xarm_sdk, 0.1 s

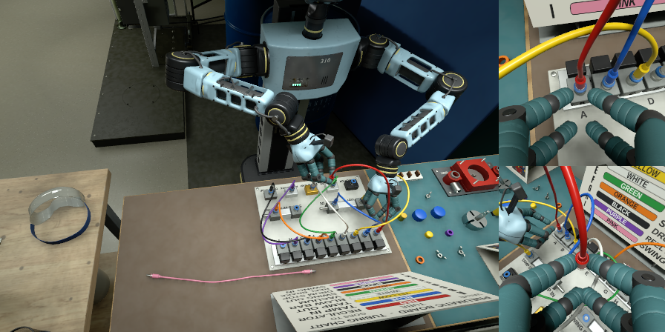R 548 -88 1132, 50 50 -70, 70 -71 0, 5, tips 19 -10 130, 19 11 130, -19 5 130, -19 -4 130. L 604 114 951, 63 -15 -76, -21 -98 1, 12, tips 19 13 129, 19 -15 130, -19 -12 130, -19 12 130. Base. Camera 932 -371 1786, -56 11 -82, 16 99 3
right.set_servo_cartesian([548.2, -88.2, 1132.2, -179.9, -45.2, 44.6])
right.set_gripper_position(38)
right.move_thumb(18.7, -10.4, 129.5)
right.move_index(18.6, 10.8, 130.3)
right.move_middle(-18.6, 5.5, 129.7)
right.move_ring(-18.6, -4.1, 129.8)
left.set_servo_cartesian([604.3, 113.9, 951.4, 178.9, -40.4, -11.7])
left.set_gripper_position(91)
left.move_thumb(18.8, 12.7, 129.3)
left.move_index(18.6, -15.5, 130.4)
left.move_middle(-18.6, -12.2, 129.9)
left.move_ring(-18.6, 11.8, 130.3)
base.move(0.0, 0.0, 0.0)

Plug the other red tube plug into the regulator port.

right.set_servo_cartesian([547.8, -87.6, 1132.0, -180.0, -45.2, 44.6])
right.set_gripper_position(0)
right.move_thumb(18.7, 11.0, 118.1)
right.move_index(18.6, -23.2, 107.5)
right.move_middle(-18.6, -25.8, 106.3)
right.move_ring(-18.6, 26.7, 106.9)
left.set_servo_cartesian([567.3, 123.0, 996.6, 179.0, -40.2, -11.7])
left.set_gripper_position(123)
left.move_thumb(18.8, 15.5, 130.7)
left.move_index(18.6, -15.6, 130.4)
left.move_middle(-18.6, -15.5, 130.3)
left.move_ring(-18.6, 16.7, 131.3)
base.move(0.1, -0.1, 0.0)
